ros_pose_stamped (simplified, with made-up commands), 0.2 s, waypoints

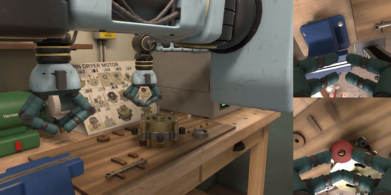R 475 -75 120, 1 0 -100, -50 -87 -1, 27, tips 19 -22 109, 19 21 109, -19 6 108, -19 -6 108. L 304 339 163, 0 0 -100, -25 -97 0, 10, tips 19 13 109, 19 -13 109, -19 -13 109, -19 13 109. Base. Camera -135 573 318, 67 -72 -18, -74 -68 0
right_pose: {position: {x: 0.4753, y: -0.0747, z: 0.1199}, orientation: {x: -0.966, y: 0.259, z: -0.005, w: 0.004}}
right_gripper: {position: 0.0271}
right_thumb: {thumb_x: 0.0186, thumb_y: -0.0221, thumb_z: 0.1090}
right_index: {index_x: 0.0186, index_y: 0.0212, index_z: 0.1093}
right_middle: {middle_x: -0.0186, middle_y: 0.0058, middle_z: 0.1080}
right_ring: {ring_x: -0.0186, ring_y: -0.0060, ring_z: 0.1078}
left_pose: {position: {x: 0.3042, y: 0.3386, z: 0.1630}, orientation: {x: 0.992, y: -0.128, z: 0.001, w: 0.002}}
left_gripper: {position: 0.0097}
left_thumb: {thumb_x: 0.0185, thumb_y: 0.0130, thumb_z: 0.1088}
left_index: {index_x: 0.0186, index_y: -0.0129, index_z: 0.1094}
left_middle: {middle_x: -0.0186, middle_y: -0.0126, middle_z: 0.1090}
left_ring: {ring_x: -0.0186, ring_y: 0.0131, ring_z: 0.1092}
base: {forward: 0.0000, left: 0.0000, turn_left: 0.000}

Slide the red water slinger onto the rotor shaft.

right_pose: {position: {x: 0.4203, y: -0.0656, z: 0.1469}, orientation: {x: -0.965, y: 0.263, z: 0.003, w: 0.001}}
right_gripper: {position: 0.0123}
right_thumb: {thumb_x: 0.0186, thumb_y: -0.0175, thumb_z: 0.1069}
right_index: {index_x: 0.0186, index_y: 0.0133, index_z: 0.1050}
right_middle: {middle_x: -0.0186, middle_y: 0.0017, middle_z: 0.1052}
right_ring: {ring_x: -0.0186, ring_y: -0.0022, ring_z: 0.1050}
left_pose: {position: {x: 0.3045, y: 0.3387, z: 0.1630}, orientation: {x: 0.992, y: -0.128, z: 0.001, w: 0.001}}
left_gripper: {position: 0.0094}
left_thumb: {thumb_x: 0.0185, thumb_y: 0.0130, thumb_z: 0.1089}
left_index: {index_x: 0.0186, index_y: -0.0132, index_z: 0.1098}
left_middle: {middle_x: -0.0186, middle_y: -0.0120, middle_z: 0.1084}
left_ring: {ring_x: -0.0186, ring_y: 0.0126, ring_z: 0.1089}
base: {forward: 0.0000, left: 0.0001, turn_left: 0.000}
